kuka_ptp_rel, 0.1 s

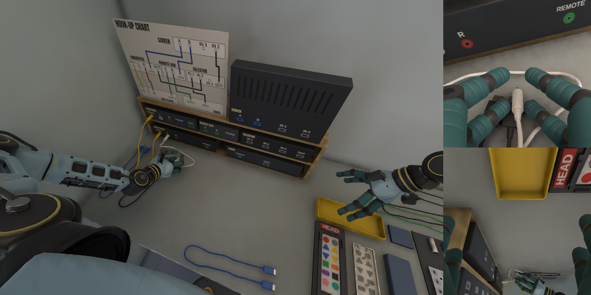R joints 72 52 -83 83 108 -70 -161, 515 -192 922, -4 50 -87, -100 -8 0, 112, tips 19 -66 131, 19 66 131, -19 66 131, -19 -66 131. L joints 55 85 -111 112 -46 -40 -150, 458 401 838, 88 3 -48, -7 -98 -19, 13, tips 19 15 131, 19 -15 131, -19 -15 131, -19 15 131. Torso joints 732. Base. Head 26 49. Camera 124 35 1430, 59 29 -75, 43 -90 0

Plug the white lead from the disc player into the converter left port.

L: GRIP(12.8)
